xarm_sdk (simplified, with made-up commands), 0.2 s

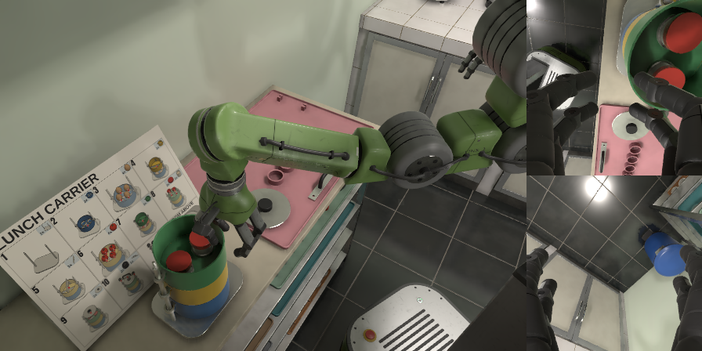R 409 -397 202, 0 0 -100, 42 91 0, 126, tips 18 -74 147, 18 74 147, -18 74 147, -18 -74 147. L 248 583 244, 0 1 -100, 87 50 0, 36, tips 18 27 146, 18 -25 145, -18 -25 145, -18 25 145. Base. Camera -149 760 859, 59 -37 -72, -53 -85 0
right.set_servo_cartesian([409.0, -397.0, 201.8, 179.9, 0.0, 154.9])
right.set_gripper_position(850)
right.move_thumb(18.4, -73.8, 146.7)
right.move_index(18.4, 73.7, 146.7)
right.move_middle(-18.4, 73.7, 146.7)
right.move_ring(-18.4, -73.7, 146.7)
left.set_servo_cartesian([248.2, 582.9, 244.4, 179.9, -0.5, 120.0])
left.set_gripper_position(241)
left.move_thumb(18.4, 26.7, 145.7)
left.move_index(18.4, -25.0, 145.1)
left.move_middle(-18.4, -24.9, 145.1)
left.move_ring(-18.4, 24.6, 145.2)
base.move(0.0, 0.0, 0.0)

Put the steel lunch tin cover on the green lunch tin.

right.set_servo_cartesian([409.1, -397.5, 201.0, 179.9, -0.1, 154.9])
right.move_index(18.4, 73.6, 146.7)
right.move_middle(-18.4, 73.6, 146.7)
right.move_ring(-18.4, -73.6, 146.7)
left.set_servo_cartesian([278.7, 532.6, 240.9, 181.3, 0.2, 123.0])
left.set_gripper_position(236)
left.move_thumb(18.4, 28.8, 146.7)
left.move_index(18.4, -29.0, 147.1)
left.move_middle(-18.4, -28.9, 147.1)
left.move_ring(-18.4, 28.6, 147.1)
